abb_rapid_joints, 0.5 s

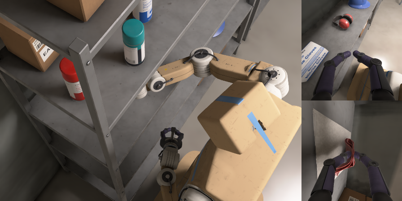R joints 69 3 -79 67 0 -50 74, 667 13 1005, 92 24 -32, 31 8 95, 2, tips 0 -9 147, 0 10 148. L joints 0 5 -44 104 -24 -48 99, 298 -73 769, 36 -67 -65, -88 -47 0, 4, tips 0 11 146, 0 -9 147. Torso joints 489. Camera 8 523 2578, 23 -34 -91, -83 -56 0
T_ROB_R: MoveAbsJ [69.0,2.8,-79.2,66.6,0.5,-49.8,74.0], vmax, fine, tool0;
T_ROB_R: g_MoveTo 1.6;
T_ROB_R: Set_thumb [0.0,-8.6,147.1];
T_ROB_R: Set_index [0.0,9.6,147.6];
T_ROB_L: MoveAbsJ [0.4,5.3,-43.6,103.8,-24.0,-48.2,98.6], vmax, fine, tool0;
T_ROB_L: g_MoveTo 3.9;
T_ROB_L: Set_thumb [0.0,11.0,146.2];
T_ROB_L: Set_index [0.0,-9.5,146.5];
Set_torso [488.6];

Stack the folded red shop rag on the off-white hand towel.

T_ROB_R: MoveAbsJ [68.8,-5.8,-67.0,58.0,-15.1,-55.0,74.3], vmax, fine, tool0;
T_ROB_R: g_MoveTo 0.0;
T_ROB_R: Set_thumb [0.0,6.4,140.1];
T_ROB_R: Set_index [0.0,-11.4,137.6];
T_ROB_L: g_MoveTo 4.2;
T_ROB_L: Set_thumb [0.0,11.3,146.1];
T_ROB_L: Set_index [0.0,-9.8,146.7];
